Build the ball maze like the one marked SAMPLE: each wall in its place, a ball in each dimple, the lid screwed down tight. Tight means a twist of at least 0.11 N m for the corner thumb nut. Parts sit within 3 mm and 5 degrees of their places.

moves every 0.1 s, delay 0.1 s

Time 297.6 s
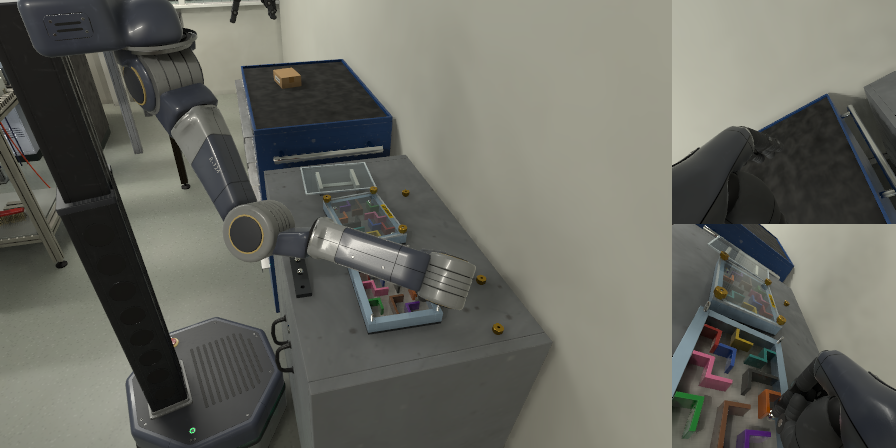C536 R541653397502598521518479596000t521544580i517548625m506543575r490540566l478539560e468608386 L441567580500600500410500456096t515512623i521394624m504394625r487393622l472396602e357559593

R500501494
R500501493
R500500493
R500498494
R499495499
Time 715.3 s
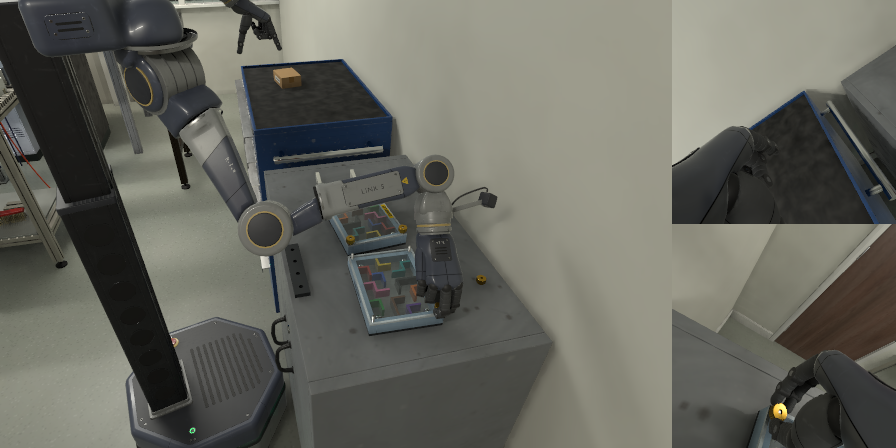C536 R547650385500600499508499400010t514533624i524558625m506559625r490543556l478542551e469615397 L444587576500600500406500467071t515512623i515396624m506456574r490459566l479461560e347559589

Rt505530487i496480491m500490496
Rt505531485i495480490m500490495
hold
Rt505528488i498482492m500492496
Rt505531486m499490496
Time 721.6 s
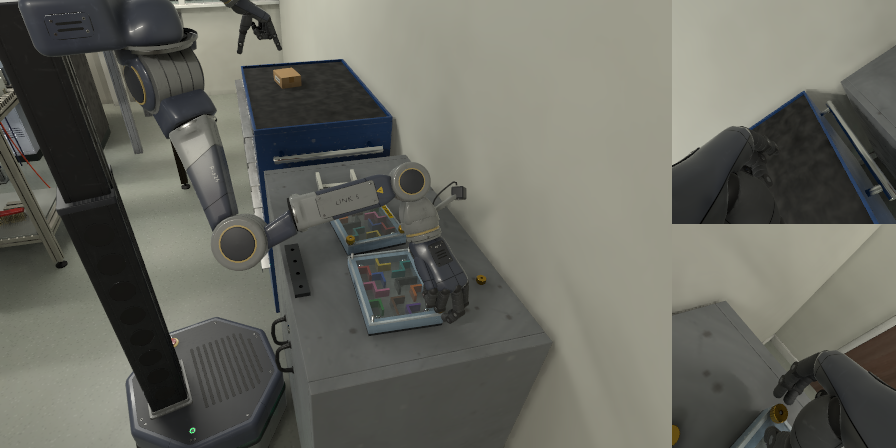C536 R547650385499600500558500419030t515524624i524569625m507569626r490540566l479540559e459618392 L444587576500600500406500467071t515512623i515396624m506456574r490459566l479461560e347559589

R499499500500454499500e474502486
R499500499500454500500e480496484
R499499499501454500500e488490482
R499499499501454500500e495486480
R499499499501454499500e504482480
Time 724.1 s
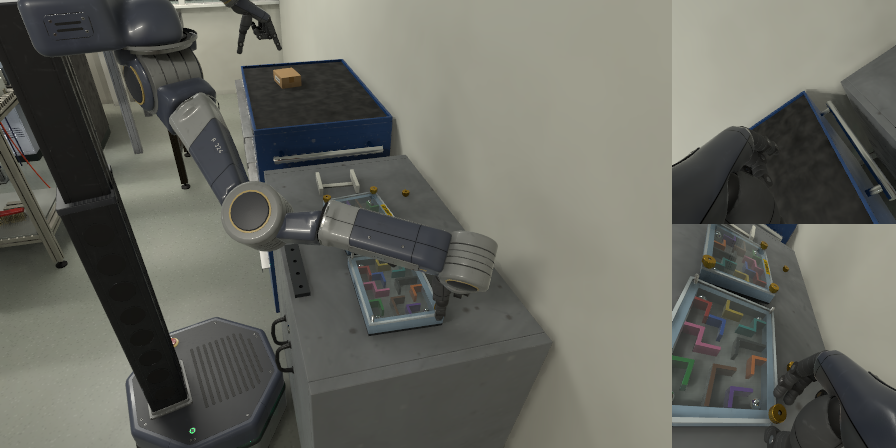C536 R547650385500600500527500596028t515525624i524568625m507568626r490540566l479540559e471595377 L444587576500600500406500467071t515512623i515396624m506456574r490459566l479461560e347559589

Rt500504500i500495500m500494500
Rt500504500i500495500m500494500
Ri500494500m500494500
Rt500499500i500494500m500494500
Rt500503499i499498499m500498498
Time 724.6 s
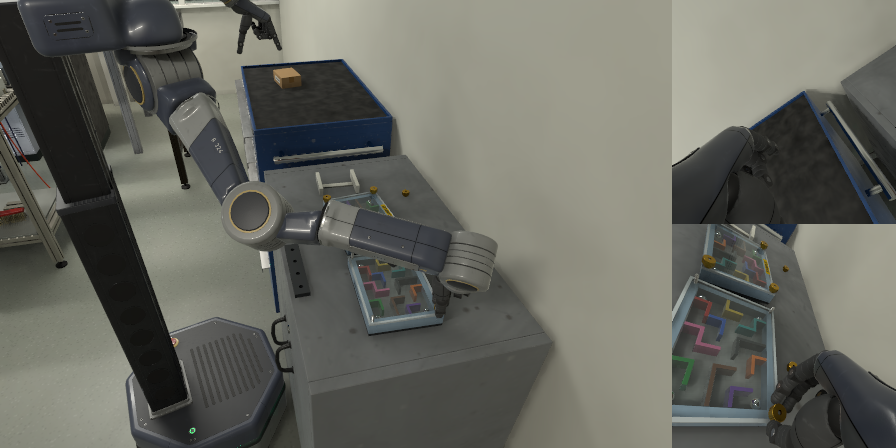C536 R547650385500600500527500596014t515530625i524560626m506559626r490540566l479540559e471595377 L444587576500600500406500467071t515512623i515396624m506456574r490459566l479461560e347559589

Rt500509497i499497498m500496497r500500498l500500499
Rt501515496i499496498m500495497r500500497l500500497
Rt501516496i499494498m499493497l501500497
Rt501514496r500500497
Ri498493498r500500497l501501498
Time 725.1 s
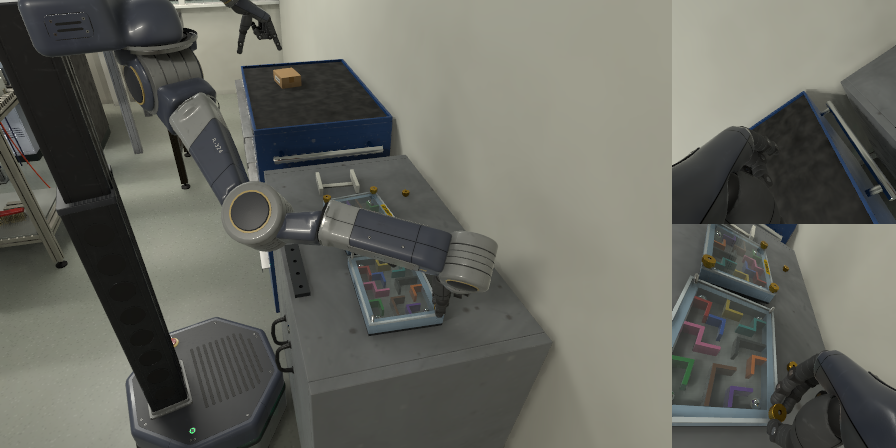C536 R547650385500600500527500596012t516532624i524559625m506558625r490540563l479540557e471595377 L444587576500600500406500467071t515512623i515396624m506456574r490459566l479461560e347559589

Rl500500498
Rr500500497l500500498
Rt500509498i499495498m500495498l500500498
Rr500501497l500501498
Rl500501498
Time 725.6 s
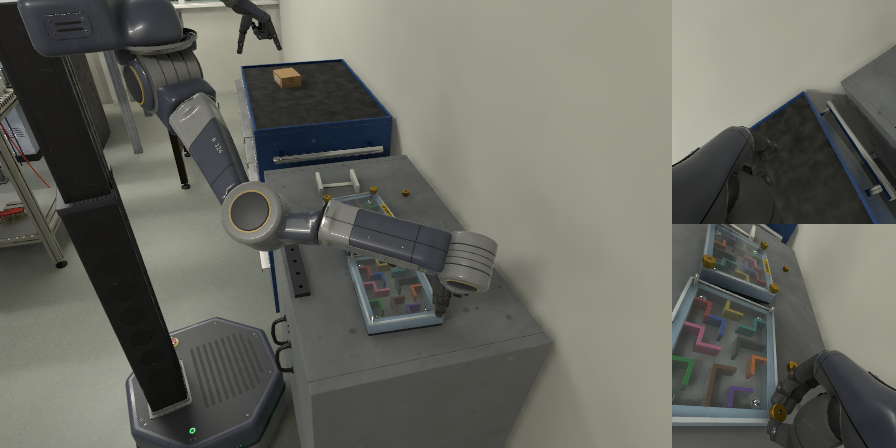C536 R547650385500600500527500596012t515531624i523559625m506558625r491540559l479540553e471595377 L444587576500600500406500467071t515512623i515396624m506456574r490459566l479461560e347559589

Rl500501498
Rr499501498
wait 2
Rt500510497r500502499
R499499500500501499500
R499499500500506499500
R499500500500512500500e488506494
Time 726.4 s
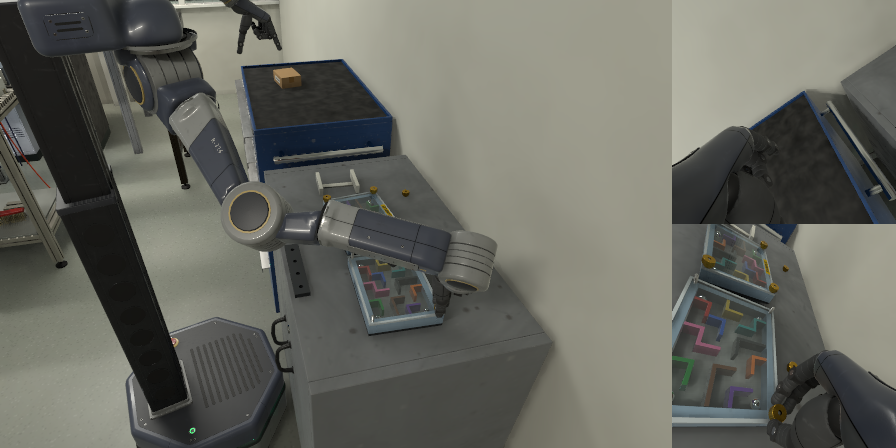C536 R547650385500600500527500596012t515531624i523559625m506558625r490543556l478541551e470596377 L444587576500600500406500467071t515512623i515396624m506456574r490459566l479461560e347559589

R499500500500519500500
R499500499500524500500
R499500499500526500500
R500499500500527500500
R499499500500528500500
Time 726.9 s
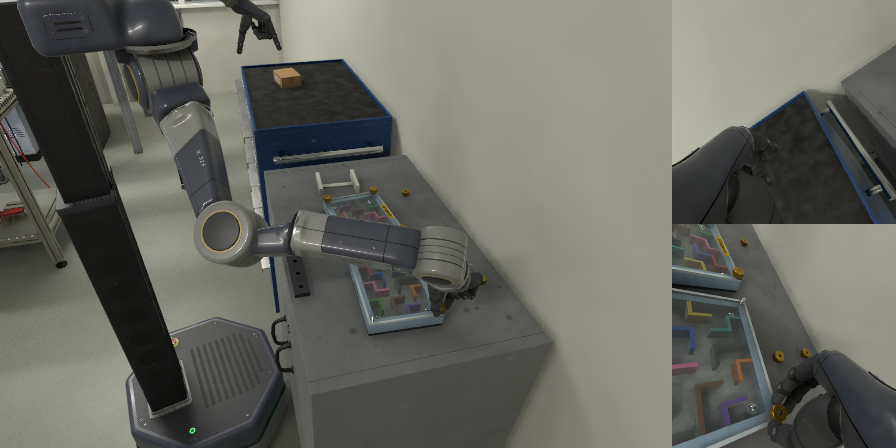C536 R547650385500600500560500580012t514531624i523559625m506558625r490543556l478541551e459603375 L444587576500600500406500467071t515512623i515396624m506456574r490459566l479461560e347558589

R499499500500527500500
R499500500500527500500e481512502
R498500500500527500500
R498500500500527500500
R499500500500527500500t502510497l500501500
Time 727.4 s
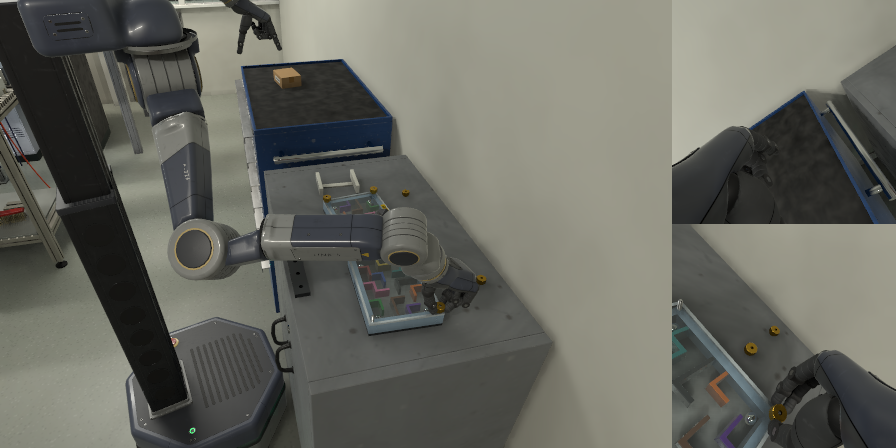C536 R547650385500600500594500534012t514532624i523559625m506558626r490543556l478541551e447612377 L444587576500600500406500467071t515512623i515396624m506456574r490459566l479461560e347559589

R499499500500527500500t502511497
R499499500500528500500t502513496i499494498m500493497
R499500500500528500500
R498499500500527500500e502507510
R498499501500527500500t502513496e505505509
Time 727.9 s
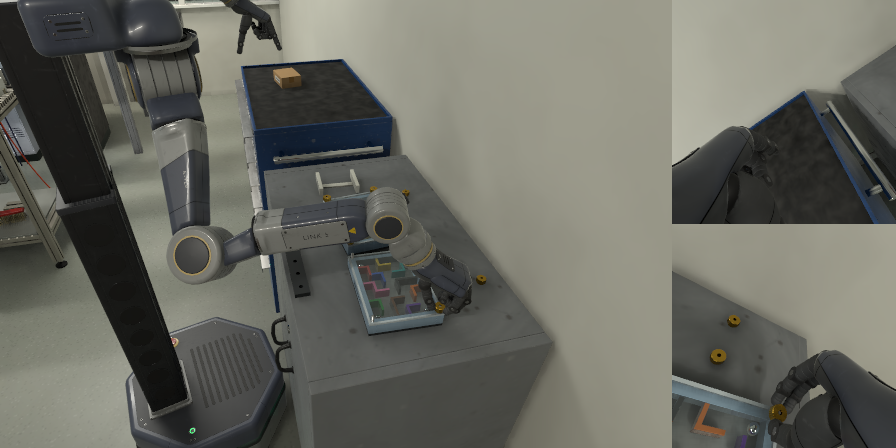C536 R547650385500600500599500483012t514532624i523559625m506558626r490543556l478542551e446618383 L444587576500600500406500467071t515512623i515396624m506456574r490459566l479461560e347558589

R499500500500527500500i499493498e509504509
R499499500500527500500
R499499500500528500500
R500500501500528500500
R500499501500527501500
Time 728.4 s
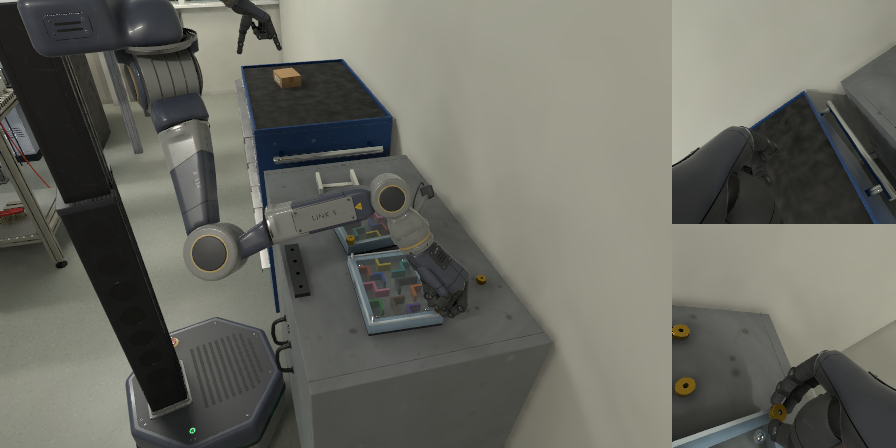C536 R547650384500600500577500436011t514532624i524559625m506558626r490543556l478542551e452619389 L444587576500600500406500467071t515512623i515396624m506456574r490459566l479461560e347559589

R500499501500527501500e522494506
R499499501500527500500e522493506
R499499500500527500500e522492508
R500499500500526500500e523492509
R499499500500521500500t503513496e520493508
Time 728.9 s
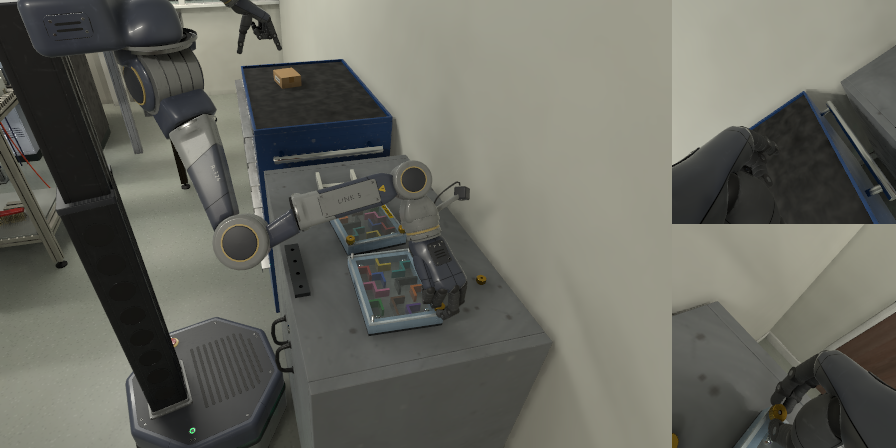C536 R547650384500600500540500408011t514532624i524559625m506558626r490543556l478542551e461617392 L445587576500600500406500467071t515512623i515396624m506456574r490459566l479461560e347558589

R499499501500515500500e515494506
R499500501500508501500
hold
R499499500501500500500
hold
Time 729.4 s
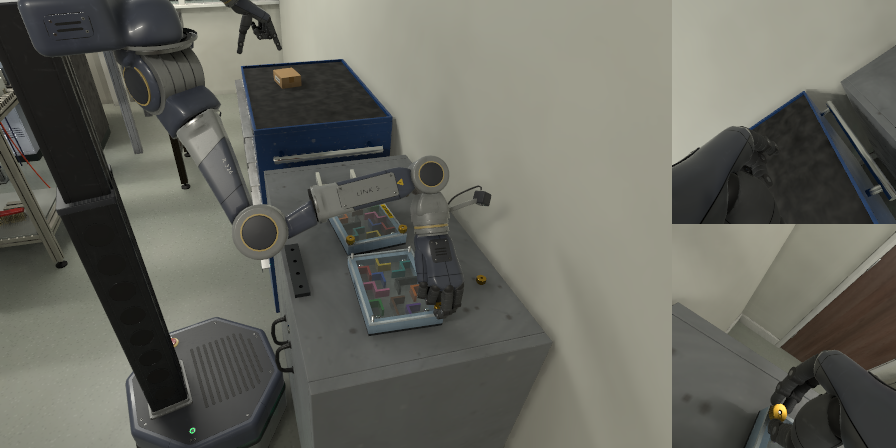C536 R547650385500600500517500401011t515532624i524559625m506559626r490543556l478542551e467615394 L444587576500600500406500467071t515512623i515396624m506456574r490459566l479461560e347559589

hold
hold
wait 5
R499500500500502500500
R499500500500503500500
R500499500500504500500
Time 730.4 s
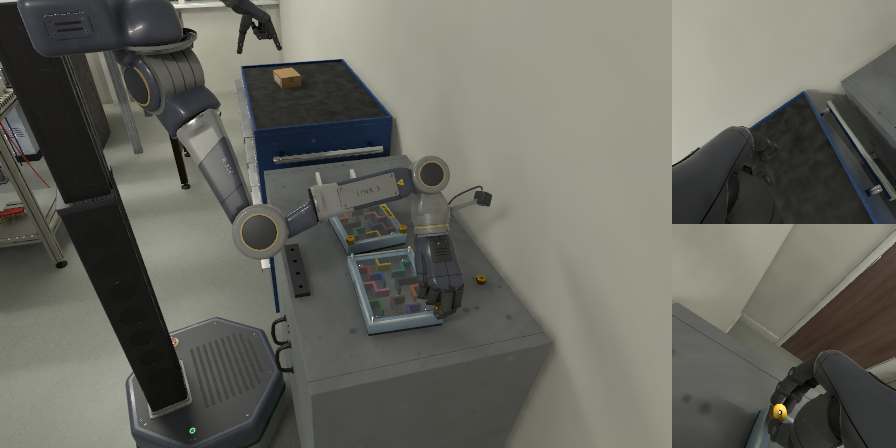C536 R547650385500600500515500401011t515532624i524559625m506558626r490543556l478542551e467615394 L444587576500600500406500467071t515512623i515396624m506456574r490459566l479461560e347559589

R500499500500505500500
R499500501500504500500
R499500501500503500500t504513496m500492496
hold
hold
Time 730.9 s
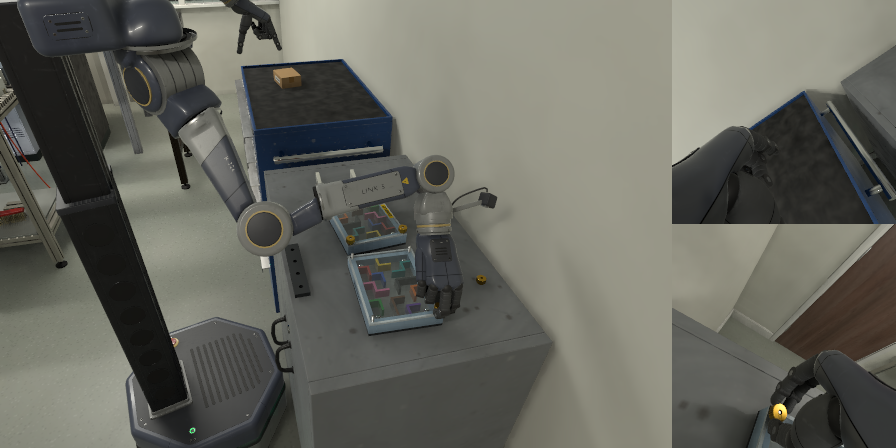C536 R547650385500600500508500400011t515532624i524559625m506558625r490543556l478542551e469614396 L444587576500600500406500467071t515512623i515396624m506456574r490459566l479461560e347559589

hold
hold
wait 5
R500499500500501500500
R500499500500503500500
R500499500500504499500
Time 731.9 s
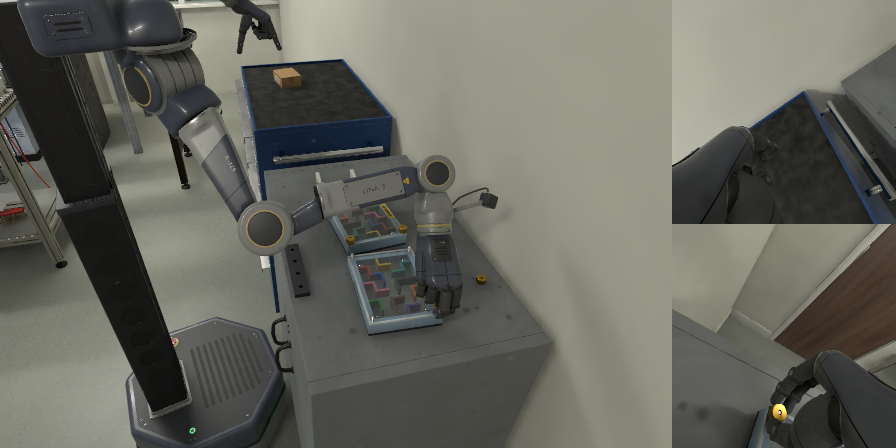C536 R547650384499600500506500400011t516532624i524559625m506558625r490543556l478542551e470613396 L444587576500600500406500467071t515512623i515396624m506456574r490459566l479461560e347559589

R500499500500505499500
R500499501500504500500
R500499501500503500500t502513496m500493497
hold
hold
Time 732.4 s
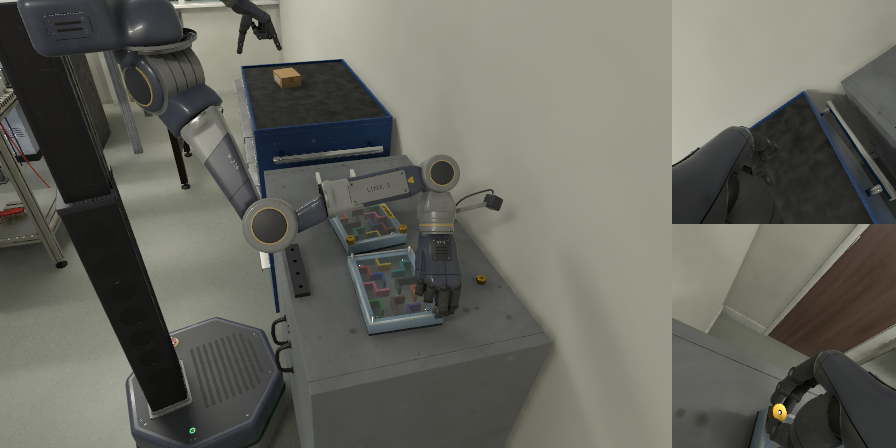C536 R547650385500600499499499400011t516532624i524559625m506558625r490543556l478542551e471613397 L444587576500600500406500467071t515512623i515396624m506456574r490459566l479461560e347559589

hold
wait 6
R499499500501503500500
R499499500501505500500
R499499500500505500500
R499499500500505500500
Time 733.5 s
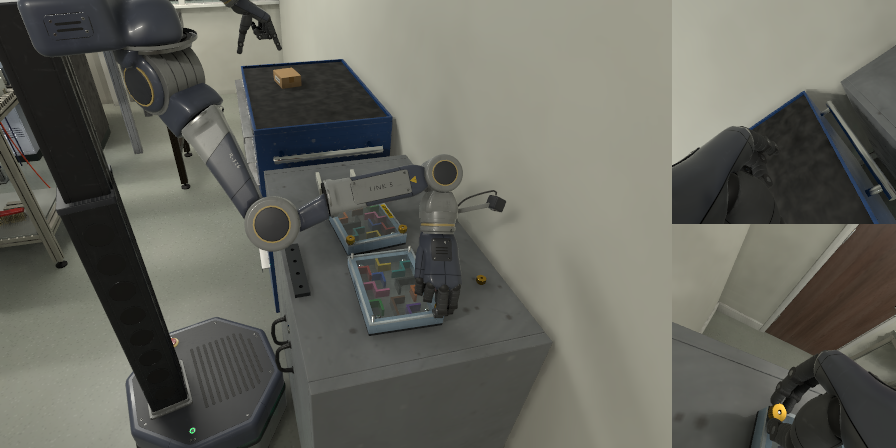C536 R547650385500600500494500400011t516532624i524559625m507558625r490543556l478542551e472612398 L444587576500600500406500467071t515512623i515396624m506456574r490459566l479461560e347559589

hold
R500499500500501500500
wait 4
R499499500
hold
hold
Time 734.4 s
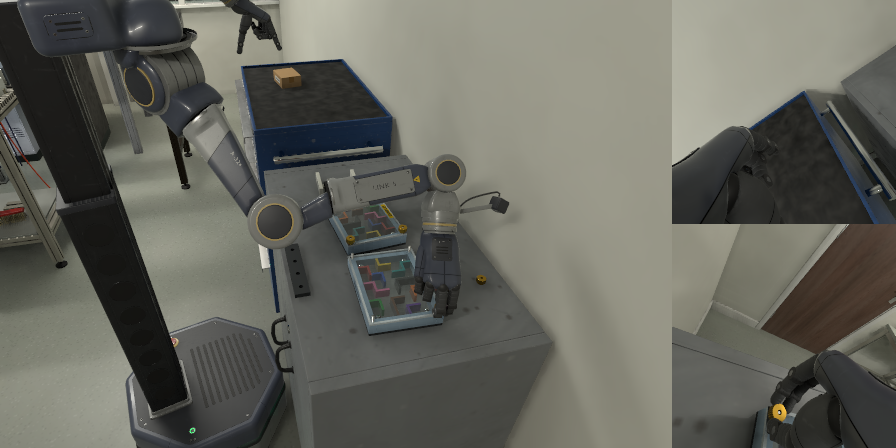C536 R547650385500600500491500400011t515532624i524559625m507558625r490543556l478542551e473612398 L444587576500600500406500467071t515512623i515396624m506456574r490459566l479461560e347559589

hold
Rt501513496
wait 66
Rt501509498i499494498m499495498
Rt500503499i500498499m500498499
Rt500499500i500501500m500501500
Rt500498500i500502500m500502500
Rt500497500i500503500m500503500
Rt500496500i500504500m500504500
Rt500494500i500508500m500510500r500498504l501498503
Rt500497500m500508500l500499503
